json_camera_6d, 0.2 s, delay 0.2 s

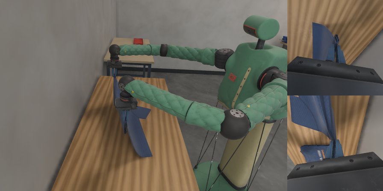R -237 -162 1586, -9 88 47, -97 4 -24, 6. L -99 127 1064, -9 88 47, -97 3 -24, 7. Base. Camera 910, 6 -88 -47
{"right": {"position": [-0.237, -0.162, 1.586], "rotation": [0.231, 0.480, -0.847, -0.969, 0.035, -0.244], "gripper": 0.006}, "left": {"position": [-0.099, 0.127, 1.064], "rotation": [0.225, 0.481, -0.847, -0.970, 0.034, -0.239], "gripper": 0.007}, "base": [0.000, 0.000, 0.000]}

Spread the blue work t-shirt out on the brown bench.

{"right": {"position": [-0.247, -0.186, 1.569], "rotation": [0.204, 0.490, -0.848, -0.965, -0.045, -0.258], "gripper": 0.005}, "left": {"position": [-0.122, 0.105, 1.045], "rotation": [0.209, 0.480, -0.852, -0.965, -0.038, -0.258], "gripper": 0.006}, "base": [0.000, 0.000, 0.000]}
